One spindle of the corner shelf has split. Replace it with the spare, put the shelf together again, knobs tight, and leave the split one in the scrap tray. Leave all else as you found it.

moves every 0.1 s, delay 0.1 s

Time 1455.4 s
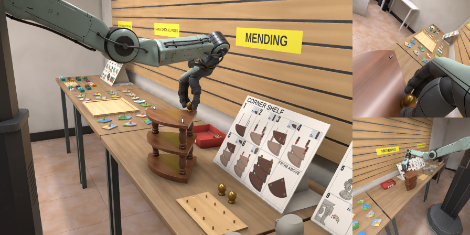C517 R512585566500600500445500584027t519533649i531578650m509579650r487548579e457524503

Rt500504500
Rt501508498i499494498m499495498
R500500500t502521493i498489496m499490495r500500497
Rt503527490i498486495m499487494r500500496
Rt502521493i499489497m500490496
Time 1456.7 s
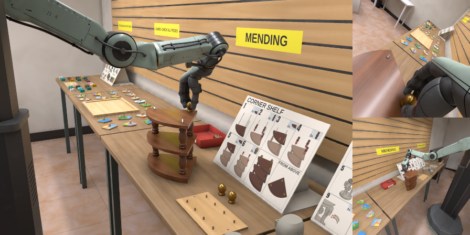C517 R512585566499600500453500588019t519536648i531574650m508575650r487550570e455528501

R500499500500518499500t501511497i499493498r500501498
R500500500500517499500t501509497i499495498m500496498r500502499
R500500501500517500500t501508498m500497499
R500499500500515500500
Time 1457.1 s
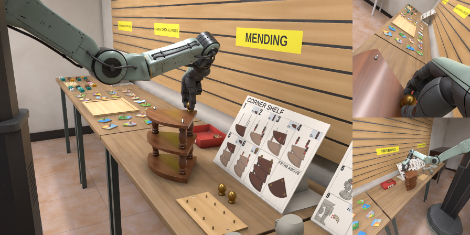C517 R512585566500600500479500598020t519536649i531574650m508575650r487551568e448539497

R500499500500511500500t501513496i499494498m500496498
R500499501500506500500t502517495i499491497m500493497
Rt502518495
Rt502520494i498490497m500492497
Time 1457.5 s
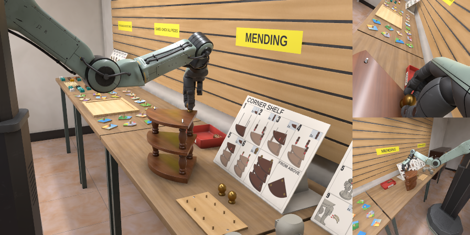C517 R512585566499600500496500600020t519536648i531574650m508574650r487552567e444544496

hold
hold
R500499500500503500500t502518495i498491497
R500499500500507500500
R500499500500511500500
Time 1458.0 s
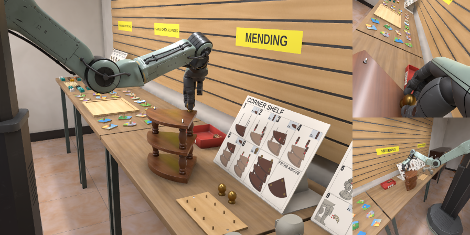C517 R512585566499600500498500600019t519536648i531574650m508574650r487552567e444545496

R500499500500515500500t502517495m499494497
R500499500500517499500i498492498m499494498
R500499500500518499500t502516496
R500499500500518500500t502517496m500494498
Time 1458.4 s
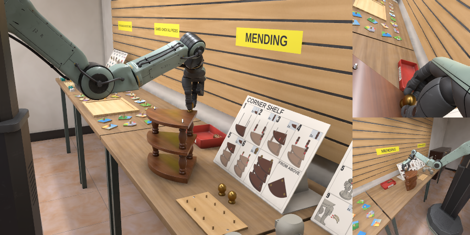C517 R512585566500600500520500598019t519536648i531574650m508574649r487552567e439550494

R500499501500517500500t501515496
R500499501500514500500t501514496i499492498m500495498
R500499500500511499500t501512497i499494498m500496498
R500499500500507499500t501510498i499495499m500497499
